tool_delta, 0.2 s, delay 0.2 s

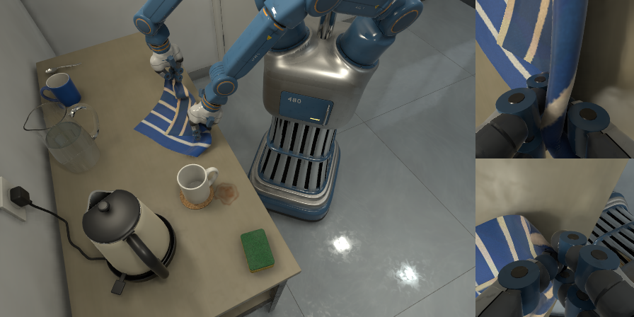R -252 692 816, 8 100 5, 75 -9 65, 0, tips 0 -3 115, 21 6 118, -20 6 119. L -158 742 609, -45 89 -7, 84 45 30, 0, tips 0 3 116, 20 -5 118, -20 -3 117. Camera 1584, -3 83 56, 100 4 0

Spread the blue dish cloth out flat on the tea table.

R493550539489499501500t500505497i494496498m505496497 L505519494494500509500t500489491i495511494m505508496
